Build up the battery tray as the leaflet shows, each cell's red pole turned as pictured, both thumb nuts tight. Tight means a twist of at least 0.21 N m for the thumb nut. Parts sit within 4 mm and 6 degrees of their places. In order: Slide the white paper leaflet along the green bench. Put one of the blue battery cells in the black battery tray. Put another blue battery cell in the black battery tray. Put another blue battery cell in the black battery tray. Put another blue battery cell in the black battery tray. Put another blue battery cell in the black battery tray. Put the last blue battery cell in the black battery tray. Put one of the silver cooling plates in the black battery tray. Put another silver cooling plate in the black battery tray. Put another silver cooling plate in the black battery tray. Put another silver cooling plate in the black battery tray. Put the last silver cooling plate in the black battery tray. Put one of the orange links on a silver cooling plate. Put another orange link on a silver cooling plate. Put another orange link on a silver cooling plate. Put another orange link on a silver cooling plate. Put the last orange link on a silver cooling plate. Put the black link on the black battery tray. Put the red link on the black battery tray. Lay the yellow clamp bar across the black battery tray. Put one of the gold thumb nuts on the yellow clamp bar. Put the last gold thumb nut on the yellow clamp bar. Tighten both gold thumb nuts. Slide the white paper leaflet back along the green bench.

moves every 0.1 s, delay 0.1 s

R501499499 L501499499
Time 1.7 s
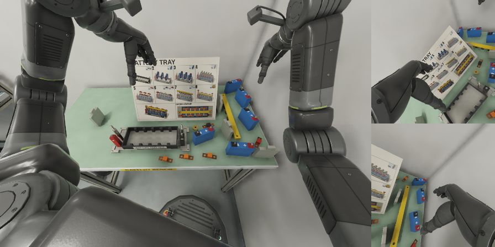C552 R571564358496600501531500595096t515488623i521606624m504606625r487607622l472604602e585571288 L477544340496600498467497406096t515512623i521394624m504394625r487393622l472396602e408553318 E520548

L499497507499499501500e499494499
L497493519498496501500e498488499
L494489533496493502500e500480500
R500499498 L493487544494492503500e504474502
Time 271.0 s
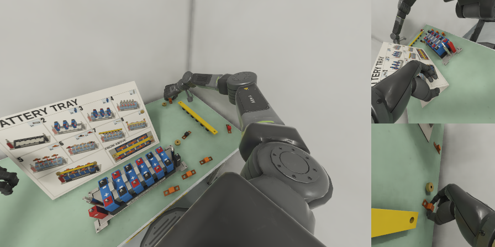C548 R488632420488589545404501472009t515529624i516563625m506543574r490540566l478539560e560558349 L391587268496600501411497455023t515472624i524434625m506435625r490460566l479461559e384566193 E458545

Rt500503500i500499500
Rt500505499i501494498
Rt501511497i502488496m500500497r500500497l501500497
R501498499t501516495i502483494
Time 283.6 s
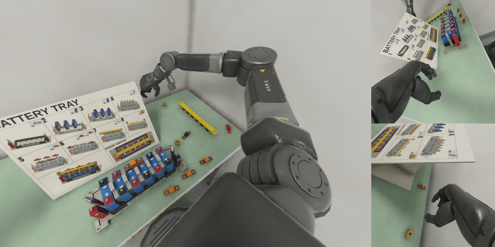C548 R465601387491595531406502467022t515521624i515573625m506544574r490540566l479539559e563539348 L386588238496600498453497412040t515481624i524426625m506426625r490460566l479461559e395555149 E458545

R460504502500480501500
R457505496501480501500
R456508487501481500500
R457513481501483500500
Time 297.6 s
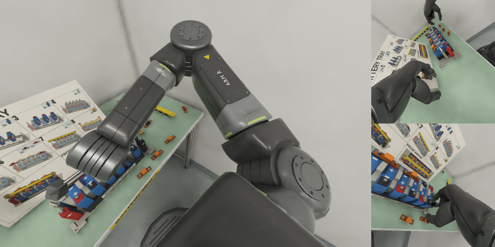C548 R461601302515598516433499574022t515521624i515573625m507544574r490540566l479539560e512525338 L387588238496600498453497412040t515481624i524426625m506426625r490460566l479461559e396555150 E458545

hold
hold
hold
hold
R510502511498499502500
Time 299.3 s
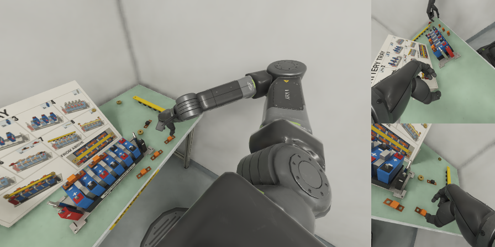C548 R490615339497600497426500568022t515521624i515573625m507544574r490540566l479539560e585545341 L386588238496600499453497412040t515481624i524426625m506426625r490460566l479461559e395555150 E458545

R500506501
hold
hold
hold
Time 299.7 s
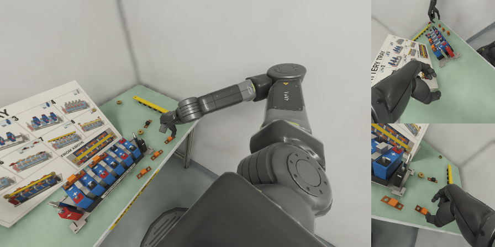C548 R491618339496600497426500568022t515521624i515573625m507544574r490540566l479539560e586546341 L386588238496600498453497412040t515481624i524426625m506426625r490460566l479461559e395555150 E458545

R501513501
R502525501500501500500e493505503
R502530501e491506504
R500524500t500502500i500497500
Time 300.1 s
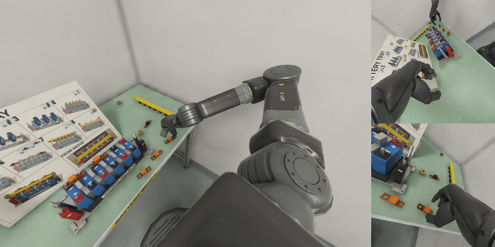C548 R491625340496600497427500568022t515521624i515573625m507544574r490540566l479539560e585548342 L386588238496600499453497412040t515481624i524426625m506426625r490460566l479461559e395555150 E458545

R500516500t500504500i500495500
R500506500i500495500
Rt500503500i500495500
Rt500503500i500495500
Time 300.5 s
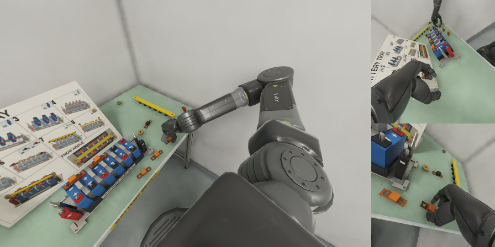C548 R491631340496600497427500568016t515525624i515568626m507544574r490540566l479539560e582550343 L386588238496600498453497412040t515481624i524426625m506426625r490460566l479461559e395555150 E458545

Rt500503500i500495500
Rt500503500i500494500
Rt500503500i501494500
Rt500503500i501494500
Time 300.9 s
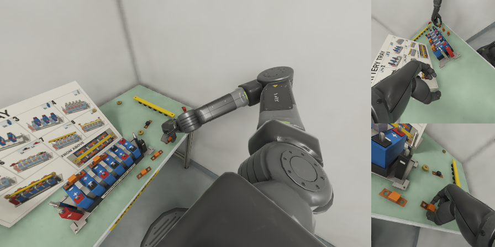C548 R491631340496600497427500568010t515528624i515562626m507544574r490540566l479539560e582550343 L386588238496600498453497412040t515481624i524426625m506426625r490460566l479461559e395555150 E458545

Rt500504500i501494500
Rt500502500i500496499
Rt500509498i501490496m500500498r500500498l500501498
Rt501515495i502485493m500500497r500500497l501500497
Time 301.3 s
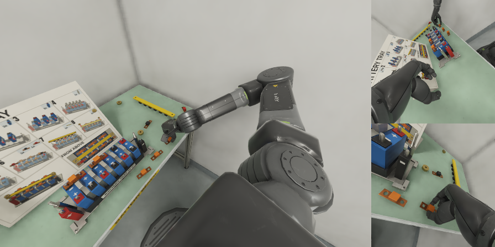C548 R491631340496600497427500568007t515529625i516558626m507544574r490540566l479539560e582550343 L386588238496600498453497412040t515481624i524426625m506426625r490460566l479461559e395555150 E458545

Rt502517494i503484493m500500497l501501497
Rt502518494i503483494m500500497r500500497l501501497
R500500501m500500497r500500497
Rm500500497l500500498
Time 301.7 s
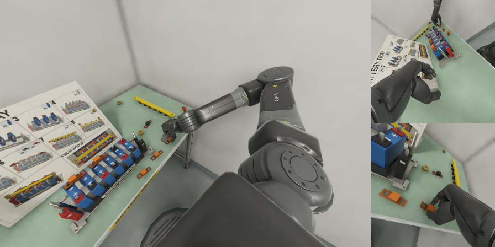C548 R491631340496600497427500568006t515530624i516558625m507544570r490540562l479540556e582550343 L386588238496600498453497412040t515481624i524426625m506426625r490460566l479461559e395555150 E458545

Rm500500497r500500497l500500498
R500500500
Rm500500497r500501497l500501498
hold
R500499500m500500497r500501498l500501498
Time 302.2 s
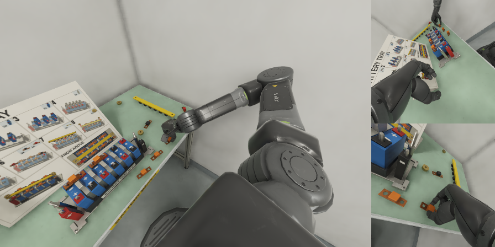C548 R491631340496600497427500568006t515530624i516557626m507544567r490541559l479540553e582550343 L386588238496600498453497412040t515481624i524426625m506426625r490460566l479461559e395555150 E458545

R500497500
R500490500
R500480500m500501499r499501499
R495469498
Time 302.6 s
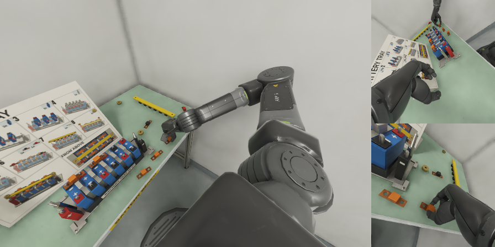C548 R491630340496600497427500568006t515530624i516557626m507544564r490541557l478541551e583549343 L386588238496600498453497412040t515481624i524426625m506426625r490460566l479461559e395555150 E458545

R488462495500499500500
R479461491500497499500e482480507 Le500500499
R472464488500496499500e471478511
R466466486500496500500e464477510
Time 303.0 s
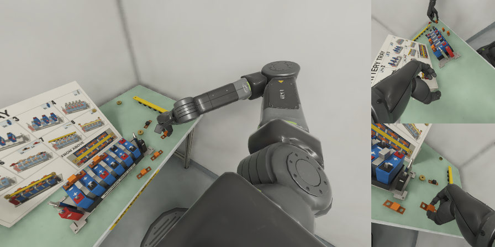C548 R486616338496600497426500567006t515530624i516557626m507545563r490542556l478541551e580544343 L386588238496600498453497412040t515481624i524426625m506426625r490460566l479461559e395555150 E458545

R463469485500496500500e459477509
R462473484500495500500e458478507
R459476483500495500500e454481505
R459479482500495500500e454482502
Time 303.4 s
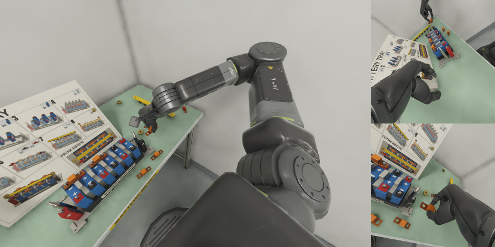C548 R471602331497600497422500562006t515530624i516557626m507545563r490542556l478541551e564534347 L386588238496600498453497412040t515481624i524426625m506426625r490460566l479461559e395554150 E458545

R459481481500495500500e454483499
R460484481500495501500e457486497
R461491482500495501500e460490496
R465502484500495501500
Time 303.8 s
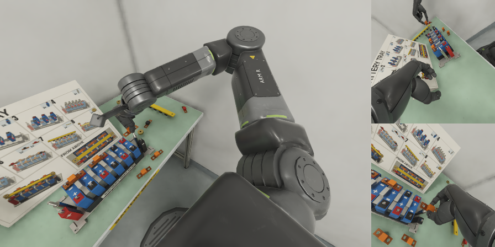C548 R454595324498600497417500556006t515530624i516557626m507545563r490542556l478542551e545527347 L386588238496600498453497412040t515481624i524426625m506426625r490460566l479461559e396554150 E458545

R473515488500496500500
R483522493
R493523498
R500518500
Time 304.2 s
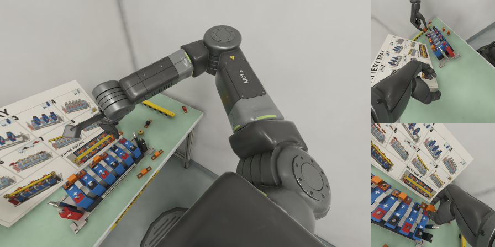C548 R442599318498600496414500552006t515530624i516557626m507545563r490542556l478541551e532528346 L386588238496600498453497412040t515481624i524426625m506426625r490460566l479461559e396554150 E458545

R502510501500500501500
R502503500
hold
hold
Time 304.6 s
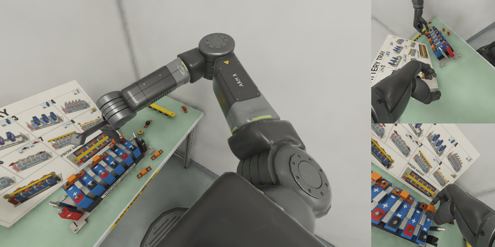C548 R441605318498600496414500552006t515530624i516557626m507545563r490542556l478542551e530532347 L386588238496600498453497412040t515481624i524426625m506426625r490460566l479461559e396554150 E458545

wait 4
R502498500
hold
hold
hold
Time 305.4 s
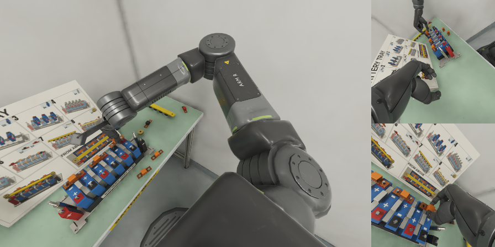C548 R442605318497600496414500552006t515530624i516557626m507545563r490542556l478542551e530532347 L386588238496600498453497412040t515481624i524426625m506426625r490460566l479461559e396554150 E458545

R501501499502502500500
R500502499505505500500
R500502499
R500501499
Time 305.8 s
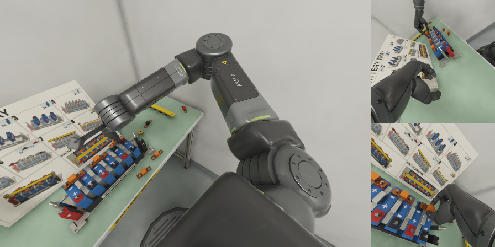C548 R441605318498600500417498555006t515530624i516557626m507545563r490542556l478541551e528532346 L386588238496600498453497412040t515481624i524426625m506426625r490460566l479461559e396554150 E458545

R501501500
R502502501t503517495r500501499
R502502501
R501502501
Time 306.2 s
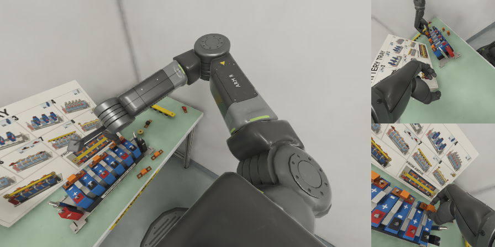C548 R441607318498600501417498555006t515530624i516557626m507545563r490543556l478542551e527532346 L386588238496600498453497412040t515481624i524426625m506426625r490460566l479461559e396554150 E458545

R501503500500500501500
R501503500
hold
R502503501
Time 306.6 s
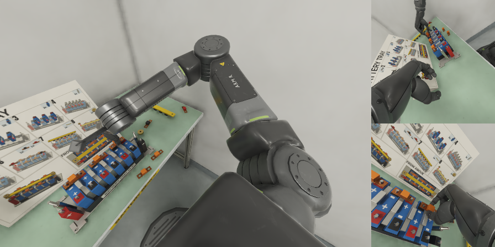C548 R441607318497600501417497555006t516530624i516557626m507545563r490543556l478542551e527533346 L386588238496600499453497412040t515481624i524426625m506426625r490460566l479461559e396554150 E458545

hold
hold
hold
R502499501498497502500e506498501
R502496501496494503500
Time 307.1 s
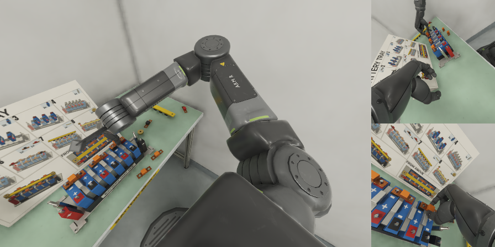C548 R441607318497600501417497555006t516530624i516558626m507545563r490543556l478542551e527533347 L386588238496600499453497412040t515481624i524426625m506426625r490460566l479461559e396554150 E458545

R502496501496495504500
R502497501496498504500
R502499501497499503500
R502500502
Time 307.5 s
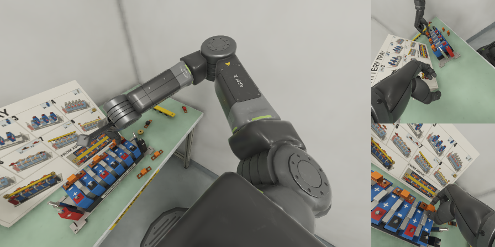C548 R441606318492600495414496551006t516530624i516558626m507545563r490543556l478542551e533534347 L386588238496600498453497412040t515481624i524426625m506426625r490460566l479461559e396554150 E458545

R500501501
R499501501
R499500500
R500499498
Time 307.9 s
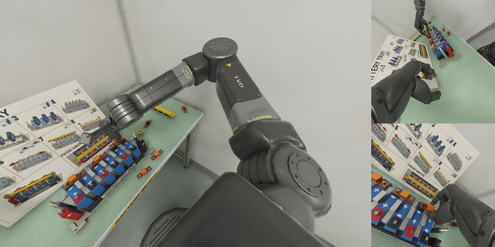C548 R441607319491599493414496550006t516530624i516557626m507545563r490543556l478542551e534535348 L386588238496600499453497412040t515481624i524426625m506426625r490460566l479461559e396554150 E458545

R501499497
R502500497
R503500498
R504500499
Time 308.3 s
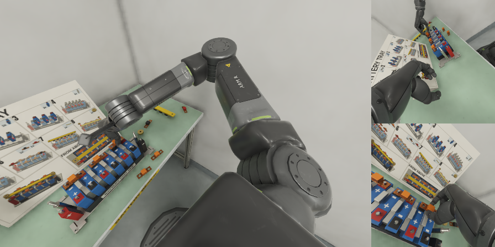C548 R441607318491599494414495550006t516530624i516558626m507545563r490543556l478542551e533535348 L386588238496600498453497412040t515481624i524426625m506426625r490460566l479461559e396554150 E458545

R504500501
R503500502
R501502502
R500502501
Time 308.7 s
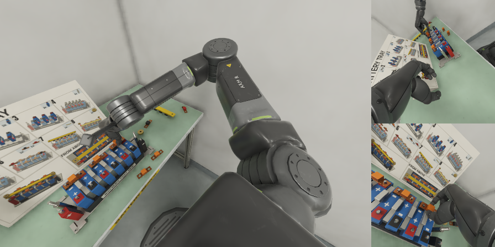C548 R442607318491599494414495550006t516530624i516558626m507545563r490543556l478542551e534535348 L386588238496600498453497412040t515481624i524426625m506426625r490460566l479461559e396554150 E458545

R500503500
hold
hold
R501500501500499501500
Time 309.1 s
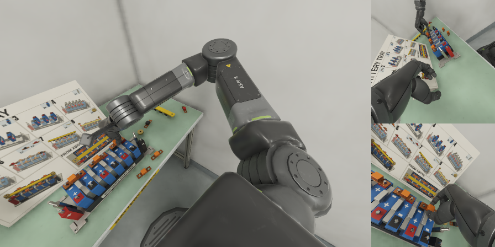C548 R441607318491599493414496550006t516530624i516558626m507545563r490543556l478542551e533535348 L386588238496600499453497412040t515481624i524426625m506426625r490460566l479461559e395554150 E458545

R501497501499497502500
R501497502
R500497502498499502500
R499499501
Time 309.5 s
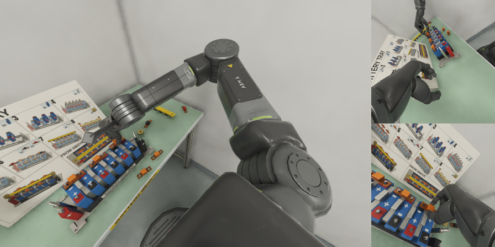C548 R441606318490599492412495548006t516530624i516558626m507545563r490543556l478542551e535535348 L386588238496600498453497412040t515481624i524426625m506426625r490460566l479461559e396554150 E458545

R499501500
R500501498t500517495
R501500498
R503500498
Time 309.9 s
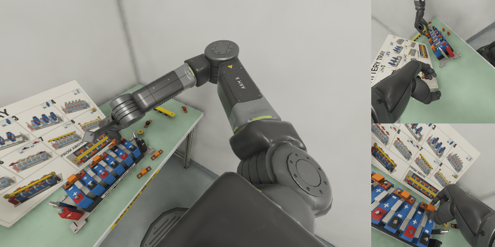C548 R440607318489599491412495548006t517530624i516558626m507545563r490543556l478542551e535536349 L386588238496600499453497412040t515481624i524426625m506426625r490460566l479461559e396554150 E458545

R504500499
R504500501
R504500502
R502500503
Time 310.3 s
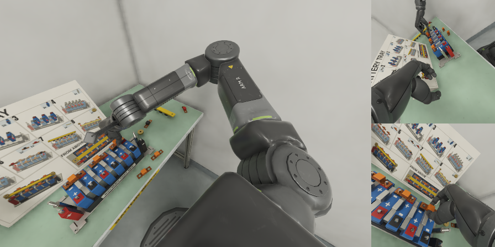C548 R441607318489599491412494548006t515531624i516558626m507545563r490543556l478542551e536536349 L386588238496600498453497412040t515481624i524426625m506426625r490460566l479461559e396554150 E458545

R501500503
R499500502
R497501501
R498502500
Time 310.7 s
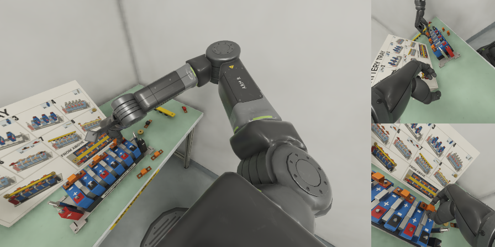C548 R441607319489599491412495548006t516530624i516558626m507545563r490543556l478542551e536536349 L386588238496600498453497412040t515481624i524426625m506426625r490460566l479461559e396554150 E458545

R501502499
hold
R502501499
hold
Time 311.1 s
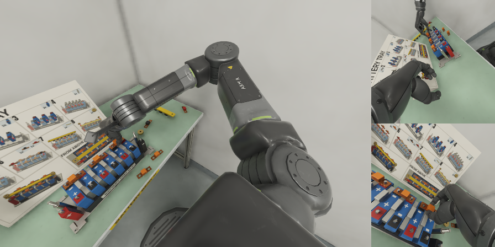C548 R441608318489599491412495548006t516531624i516558626m507545563r490543556l478542551e536537349 L386588238496600499453497412040t515481624i524426625m506426625r490460566l479461559e396554150 E458545

hold
R502502500 L504485502500499500500t500498500i500502500m500502500
R502503500 L508472505500497500500t501494500
R502504500 L520467514500492500500t500498500i500501500
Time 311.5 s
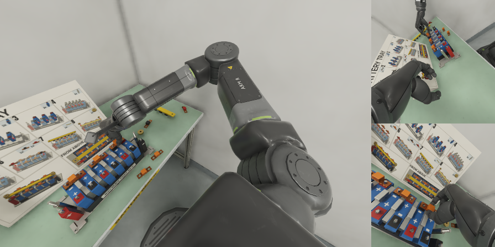C548 R441608318489599491412495548006t516531624i516558626m507545563r490543556l478542551e536537349 L387586238497600498453497412040t515481624i524426625m506426625r490460566l479461559e396554150 E458545

R502505500 L533470522500487500500
L542478529500484500500
R501504500t500510497i502485494 L544487532500482500500
R500504501t500503499i501494498 L546494534500481500500
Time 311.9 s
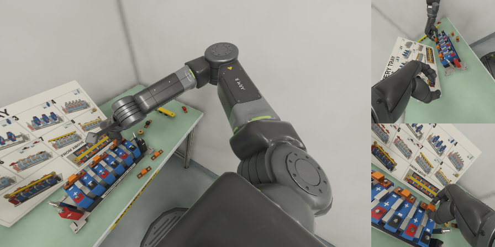C548 R441608318489599491412494548005t516532624i516559626m507545563r490543556l478542551e536538349 L398575247497600498468497405036t515478624i524428625m506427625r490460566l479461559e393555155 E458545

R500503501t500499500i501500500e497498499 L546497533500480500500
R499502501t500498500i500501500 L547499532500480500500
R499501501t500497501i500501500 L547501532501481500500
R500499501t500496500i500501499 L546502532501481499500
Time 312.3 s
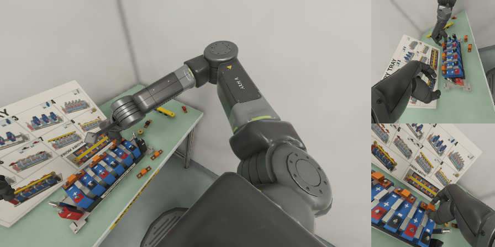C548 R440608318489599491412495548007t516532623i516561627m507545563r490543556l478542551e535537349 L418573261497600496496496400036t515478624i524428625m506427625r490460566l479461559e386559172 E458545

R501496502t500495500i500503499 L546503532500481499500
R504488506t499495500 L547503532500481500500
R507481513501499500500t499495501i499502500 L548502532500481500500e511489588
R512485528501497499500t500499500m500500501r500500501 L549503533500481500500e518474583
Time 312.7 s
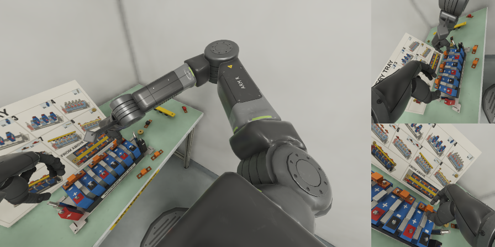C548 R441607319489599491412495548013t516527623i516564625m507545563r490543556l478542551e536536348 L437575275498600496523496403036t515478624i524428625m506427625r490460566l479461559e383560203 E458545

R517495543502495498500t500501500i500502500m500501503r500499502l500499504 L548505532500481500500e525461575
R520503550502494498500t500503501i500501500m500499506r500498506l500499503 L545509530500481500500e531457565
R519504549502495498500t500503501m500497506r500499504l501498506 L542512527500482500500e537459557
R519504548502495498500m499498506r500497504l501499504 L538517524501484500500e540461548
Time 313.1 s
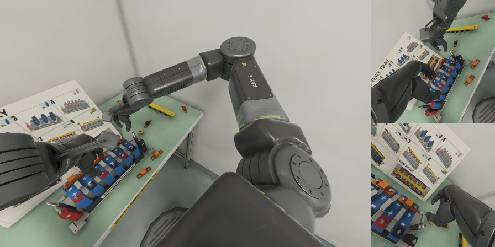C548 R447604335492599492409496542014t516526624i515566626m507545566r490542559l478541554e547534348 L456577290499600495548496413036t515478624i524428625m506427625r490460566l479461559e393546235 E458545

R519504546502494497500m499501503r500498503l500500503 L533522521501486500500e540469540
R519503545502495497500m499501503r500499503l500500502 L526527516501489500500e532489532
R517504540502495498500m500500502r500500502 L518531510500492499500e523508524
R514504532502496499500t499500500m500500502 L508530504500495499500
